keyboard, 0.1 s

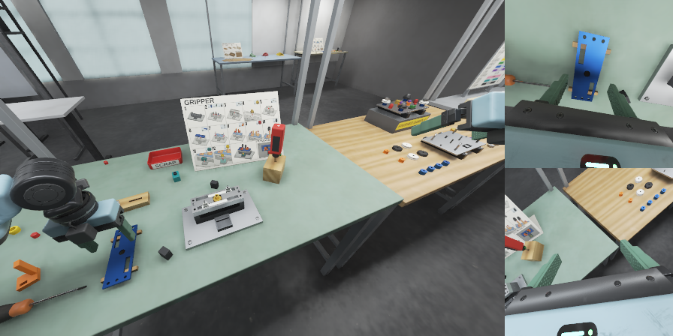R 423 174 327, 10 70 71, 99 0 -14, 110. L -354 416 206, 0 100 0, 94 -1 34, 74. Base. Head 0 40. Camera 489, 0 64 76, 100 0 0

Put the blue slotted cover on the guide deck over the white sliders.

L> a1 f2
